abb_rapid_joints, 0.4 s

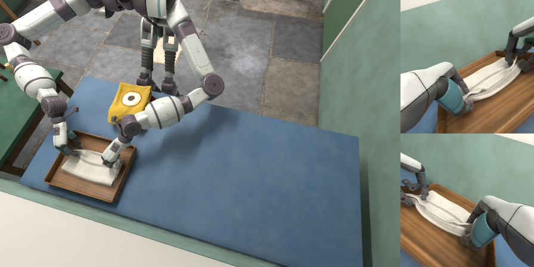R joints 111 49 -93 102 35 -40 74, 859 -123 41, 23 25 -94, 95 14 27, 11, tips 21 36 153, 23 80 154, 9 55 92. L joints 89 42 -63 99 39 -48 48, 869 87 39, 21 -27 -94, -93 23 -27, 11, tips 21 -36 153, 23 -80 155, 8 -54 91. Torso joints 352. Base. Camera 1040 615 1053, -38 -11 -92, -23 97 -2
T_ROB_R: MoveAbsJ [110.7,48.6,-93.4,101.9,34.9,-40.1,73.6], vmax, fine, tool0;
T_ROB_R: g_MoveTo 11.1;
T_ROB_R: Set_thumb [21.1,36.0,152.9];
T_ROB_R: Set_index [23.1,80.2,154.5];
T_ROB_R: Set_middle [9.0,54.8,92.4];
T_ROB_L: MoveAbsJ [88.9,41.8,-63.0,98.8,39.4,-47.9,47.7], vmax, fine, tool0;
T_ROB_L: g_MoveTo 10.5;
T_ROB_L: Set_thumb [21.0,-35.9,153.2];
T_ROB_L: Set_index [23.1,-79.5,155.0];
T_ROB_L: Set_middle [8.4,-54.1,90.5];
Set_torso [351.6];
Set_base [0.0,0.0,0.0];

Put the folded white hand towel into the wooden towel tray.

T_ROB_R: MoveAbsJ [111.7,48.8,-94.1,102.0,38.9,-40.4,72.0], vmax, fine, tool0;
T_ROB_R: g_MoveTo 17.4;
T_ROB_R: Set_thumb [21.0,32.5,153.0];
T_ROB_R: Set_index [22.8,83.9,154.6];
T_ROB_R: Set_middle [8.9,54.8,92.5];
T_ROB_L: MoveAbsJ [89.2,42.2,-63.1,99.1,41.5,-49.1,47.3], vmax, fine, tool0;
T_ROB_L: g_MoveTo 14.8;
T_ROB_L: Set_thumb [22.0,-34.3,153.2];
T_ROB_L: Set_index [23.0,-82.0,155.0];
T_ROB_L: Set_middle [8.4,-54.1,92.8];
